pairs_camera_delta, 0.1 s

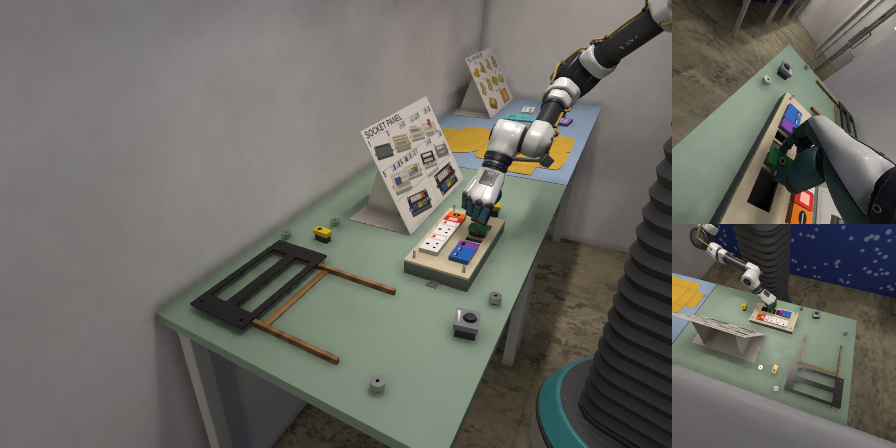R 352 5 1063, -5 84 54, -56 42 -71, 10, tips 17 29 124, 17 62 125, 7 45 63, -11 43 56, -22 42 51. Base. Camera 599, -4 -87 -48

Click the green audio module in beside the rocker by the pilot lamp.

position x=-1 y=+5 z=+3 rotation rx=+0.0 ry=+0.1 rz=+0.0 grip=-10 thumb thumb_x=+2 thumb_y=+28 thumb_z=-11 index index_x=+4 index_y=-27 index_z=-12 middle middle_x=+0 middle_y=+0 middle_z=+0 ring ring_x=+0 ring_y=+0 ring_z=+0 little little_x=+0 little_y=+0 little_z=+0 | base forward=+0 left=+0 turn_left=+0.0
